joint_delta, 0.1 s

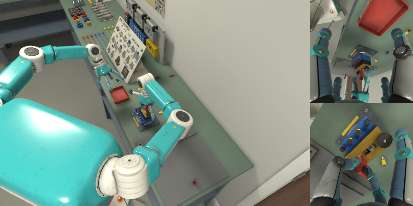R joints 67 26 -64 73 69 -88 97, 517 -112 121, 2 0 -100, 76 -65 1, 7, tips 0 -10 121, 79 0 121, 0 11 121, -83 0 119. L joints 80 37 -87 57 -58 66 61, 566 137 168, -8 -44 -90, 81 49 -32, 126, tips 0 73 123, 73 0 123, 0 -73 123, -73 0 123. Torso joints 580. Base. Camera -145 -409 1057, 59 22 -77, 39 -92 3

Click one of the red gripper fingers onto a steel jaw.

R501500501501502497501493t500522483i499500500m500467473r498500498 L500499500499500501500500 B500500500
